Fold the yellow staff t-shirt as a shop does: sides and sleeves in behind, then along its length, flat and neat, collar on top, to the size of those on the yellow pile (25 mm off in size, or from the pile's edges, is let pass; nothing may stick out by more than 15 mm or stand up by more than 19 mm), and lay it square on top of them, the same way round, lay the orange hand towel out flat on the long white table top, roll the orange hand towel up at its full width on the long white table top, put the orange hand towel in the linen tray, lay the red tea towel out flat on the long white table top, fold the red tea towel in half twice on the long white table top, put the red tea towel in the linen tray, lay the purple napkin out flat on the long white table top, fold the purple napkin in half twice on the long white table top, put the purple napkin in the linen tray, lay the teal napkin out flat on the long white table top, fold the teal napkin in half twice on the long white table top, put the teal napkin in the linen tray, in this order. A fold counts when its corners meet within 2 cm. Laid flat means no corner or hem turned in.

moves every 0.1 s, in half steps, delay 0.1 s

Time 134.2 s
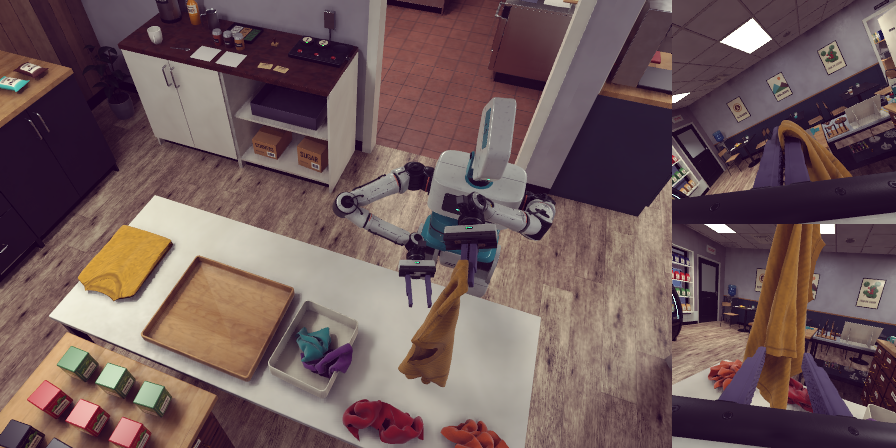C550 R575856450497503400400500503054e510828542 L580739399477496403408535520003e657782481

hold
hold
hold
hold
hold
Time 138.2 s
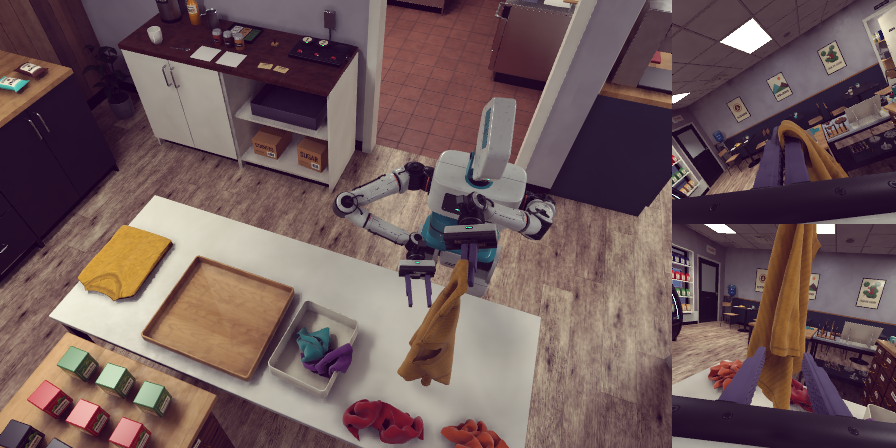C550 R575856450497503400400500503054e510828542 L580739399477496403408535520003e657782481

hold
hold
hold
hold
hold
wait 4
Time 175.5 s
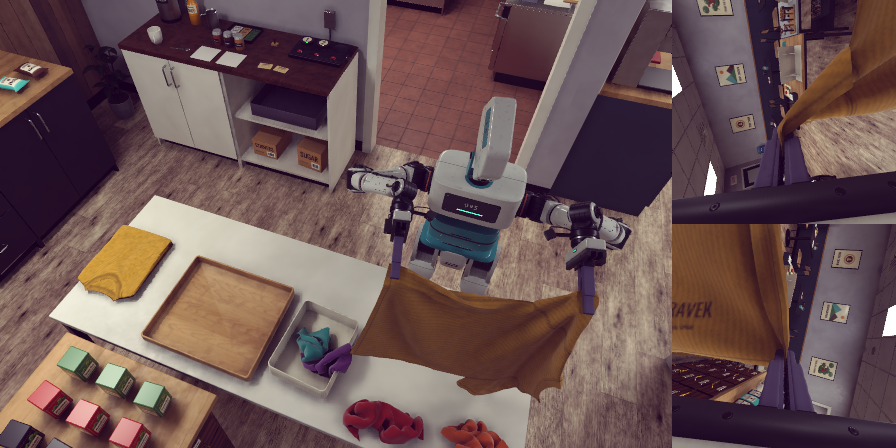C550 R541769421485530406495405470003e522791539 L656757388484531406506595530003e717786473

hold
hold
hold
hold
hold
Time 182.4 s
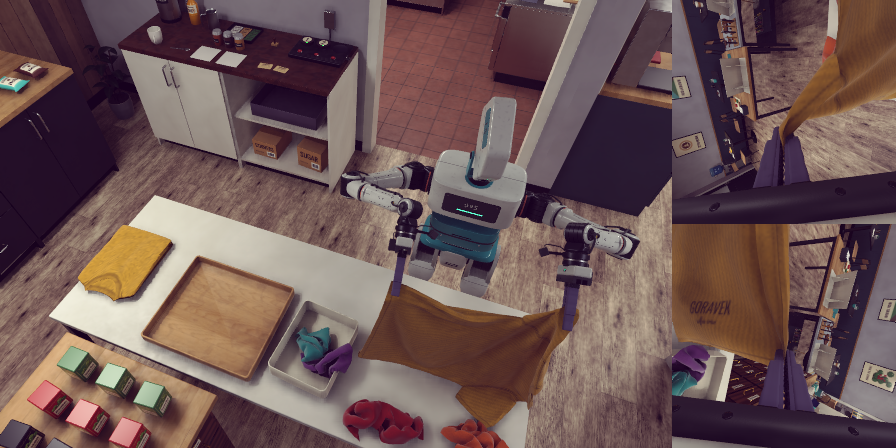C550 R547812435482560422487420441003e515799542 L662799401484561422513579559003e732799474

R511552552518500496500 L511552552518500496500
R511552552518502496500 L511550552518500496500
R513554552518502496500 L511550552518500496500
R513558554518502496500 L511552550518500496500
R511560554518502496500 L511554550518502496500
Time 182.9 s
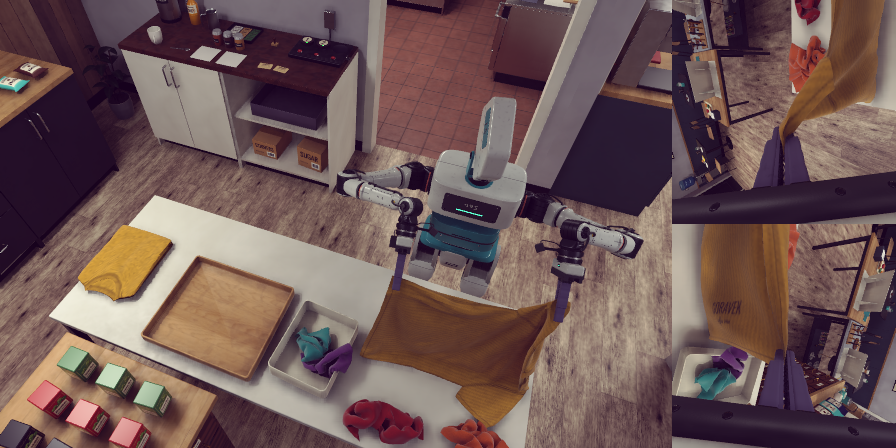C550 R550827449484572433483431430003e512803546 L665813415486573433516569571003e736803476

R511560552516502496500e490508516 L511554550518502496500
R513558552518502496500 L511552550518502496500
R513558554518502496500 L511550550518502496500e518508512
R511560554518502494500 L511550548518502496500
R511560554516502494500 L509552548516502496500
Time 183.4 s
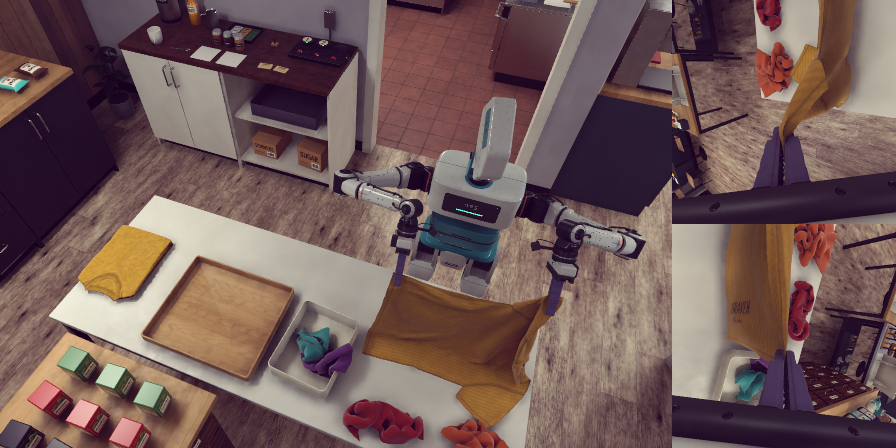C550 R554843464486582445479443420003e509806550 L668827429488583445519556580003e741806479

R511560554516502496500 L509554550516502496500
R511560554518502496500 L511552552518502498500
R511558554518502496500 L513550552518502498500
R511558552518502496500 L513552550518502496500
R511558554518502496500 L511552550518502496500
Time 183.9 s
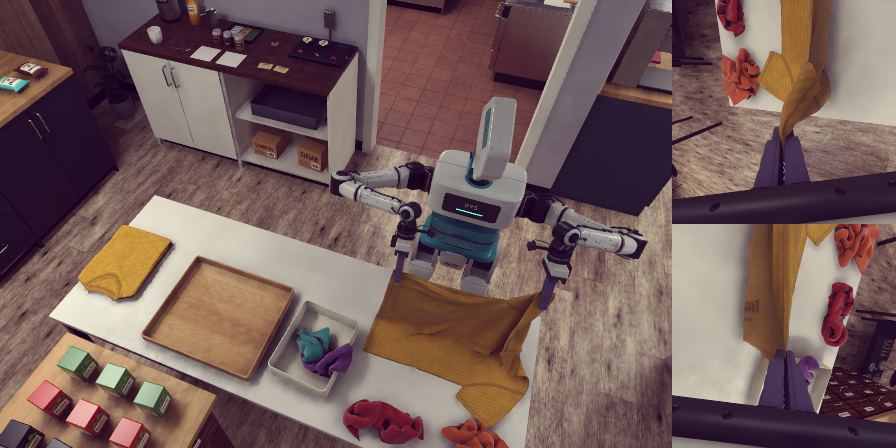C550 R557860479489590459475457413003e507812553 L671842443490590458523543587003e746811482

R511558554516502496500 L511550550518502496500
R511558554516502496500e492514514 L511550550518502496500
R511558554516502494500e496512512 L511552550518502496500
R513556554518502494500 L511550550516504496500
R513556554518502496500 L511548550516502496500
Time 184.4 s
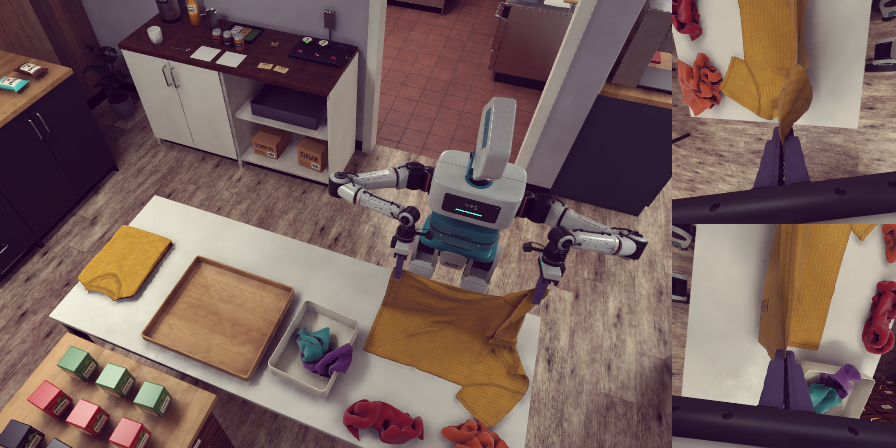C550 R560876494492596473472472408003e505816556 L674856456493596473526528593003e749815485

R513556556516502496500 L511550550518502496500
R513556556516502496500 L511550550518502496500
R513558554516502496500 L511548552516502496500
R511552550516502496500 L511544548516502498500
R507532532 L507528530
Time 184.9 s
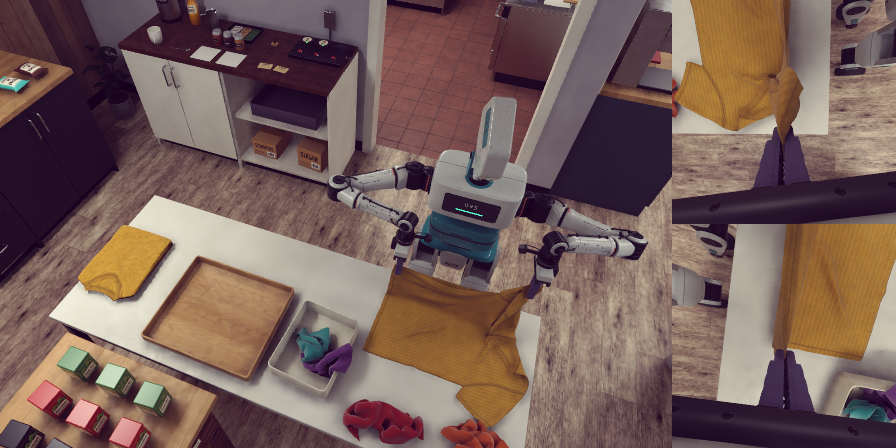C550 R564892509496599488469487406003e504823558 L678869470497599488528513595003e752819487

R502510510504500498500 L502508510504500500500
L500500500502500498500
hold
hold
hold
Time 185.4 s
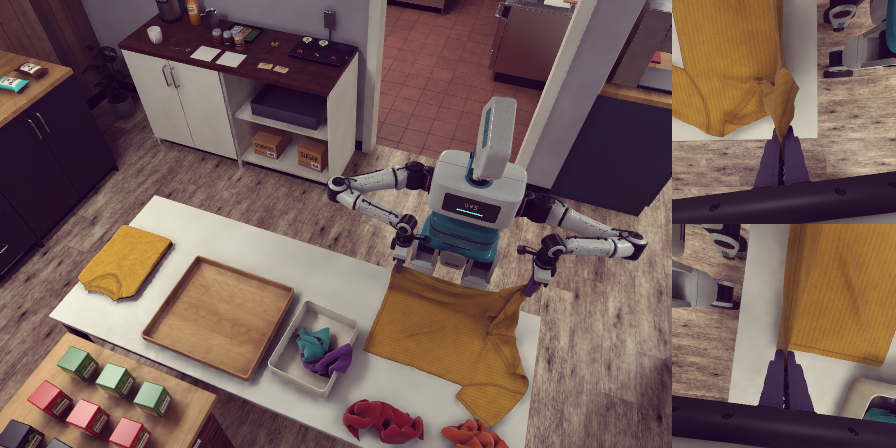C550 R564894511497600491468491406003e504823559 L678871472498600492529509595003e752819487

hold
hold
hold
hold
hold
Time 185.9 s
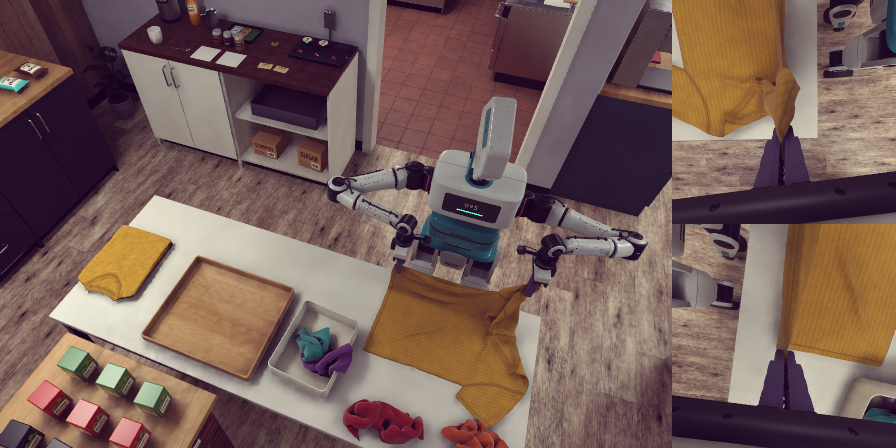C550 R564894511497600491469491406003e504823559 L678871472498600491529509595003e752819487

hold
hold
hold
hold
hold
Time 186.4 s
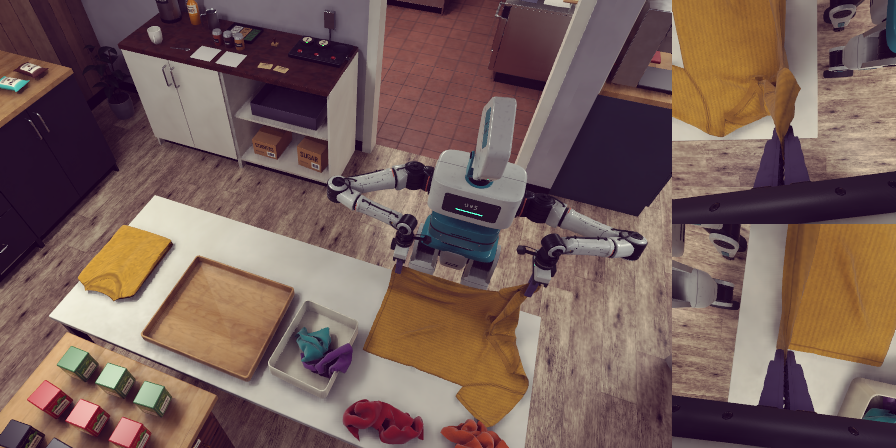C550 R564894511497600491469491406003e504823559 L678871472498600491529509595003e752819487

hold
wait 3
R493470470492498502500 L498476472492500502500
R487440438482498506500 L493450444482500506500
R487428424480498506500 L493440436478498506500e496482498
R489426424480498506500 L493440436478498504500e496480496
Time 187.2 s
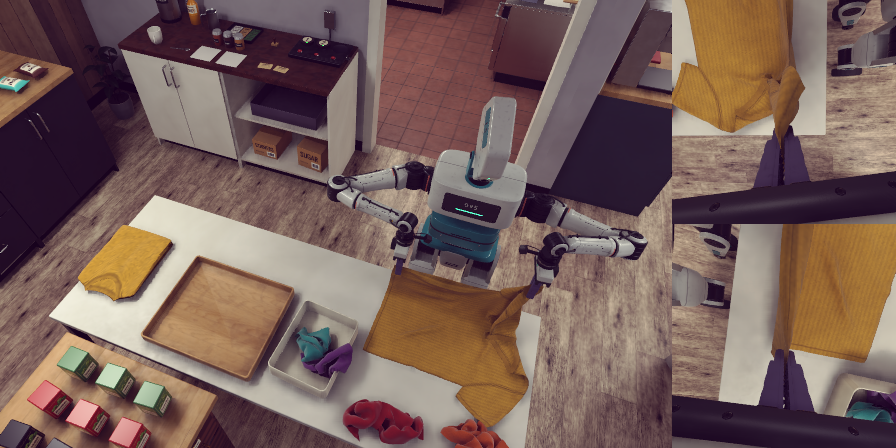C550 R562886503495598483470482406003e505819556 L677864464495598483528518594003e751817487

R489426424478498506500e510466482 L493440436478498504500
R489426424478498506500e508466486 L495442436478498506500
R489426424478496506500 L495440438478500506500
R487426424478496506500 L495440438478498506500
R487426424478498506500 L493440436478498506500
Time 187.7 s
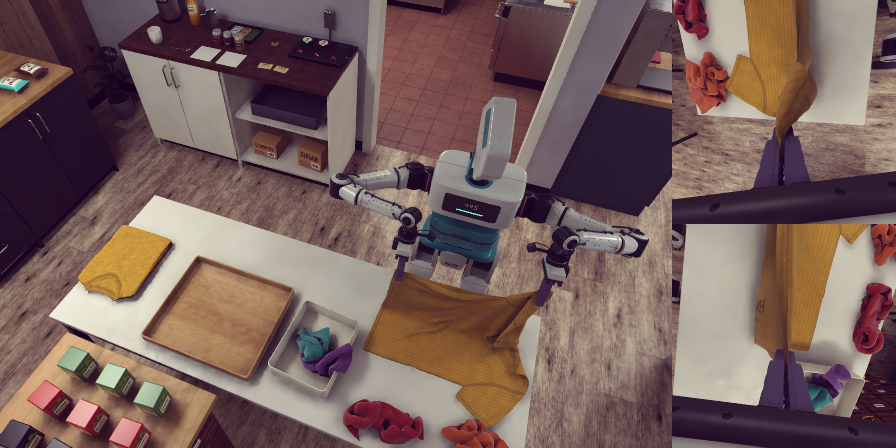C550 R559865482490593464474463411003e508811551 L675848447490593464525537589003e749813485

R487424424476498506500 L493440438478498506500
R489424426476498506500 L495440438478498504500
R489426426478498506500 L495438438476498504500
R489426424478498506500e516474484 L493438438476498506500
R487424424476498506500 L493438438478500506500
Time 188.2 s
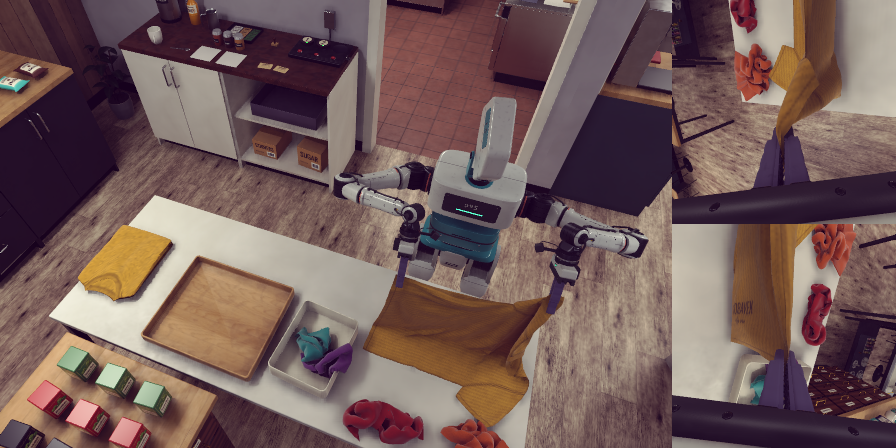C550 R555845461486583446478444420003e512805545 L674832430487583446521556580003e746811482

R487422426476498506500 L493436440478500506500e492484494
R489424426478496506500 L493436440478498506500e492484496
R489424428478496506500 L493438438476498506500e490488494
R493432434478498504500 L497446446480498504500
R509460462488496502500 L516484484492496502500
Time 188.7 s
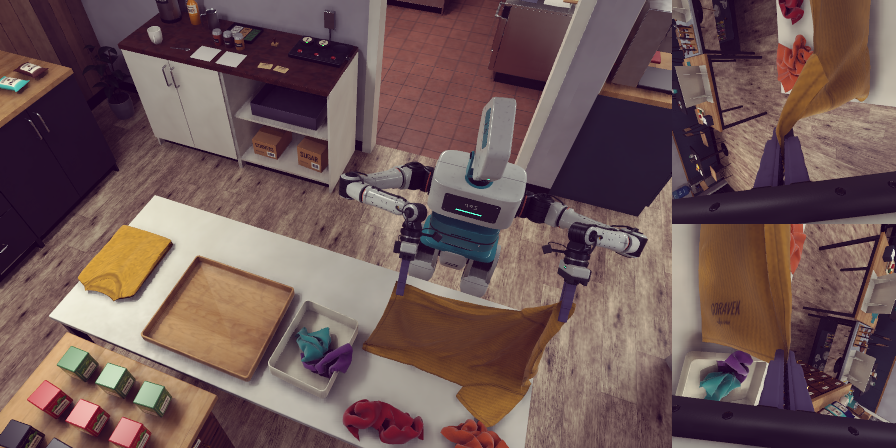C550 R552824440483570431484429432003e517800540 L672815413483570430517572568003e742807480

R526496494500492500500 L534530525504492500500
R536510507504490500500 L543550545512490500500
R538514509506490500500 L543554547516490498500
R538514507506492500500 L541554545516492498500
R536514507508492498500 L539552545514492498500
